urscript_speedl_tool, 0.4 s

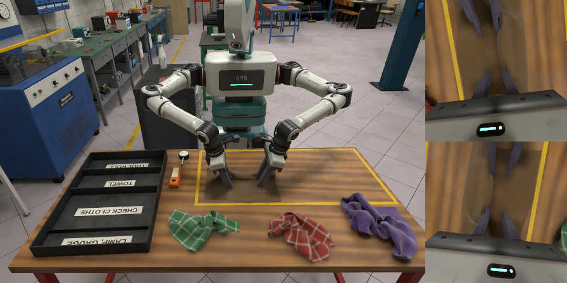R 48 697 803, 29 95 10, -1 11 -99, 34. L 174 697 807, -29 95 10, 1 -10 99, 31. Base. Camera 1535, -1 53 85, 100 2 0

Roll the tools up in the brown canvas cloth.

speedl(in_tool([-0.002, -0.008, 0.003, -0.03, -0.02, 0.00]), a=5) # right
rq_move(180) # right
speedl(in_tool([0.000, 0.008, 0.001, 0.03, 0.01, 0.01]), a=5) # left
rq_move(184) # left
set_base([0.000, 0.000, 0.000])
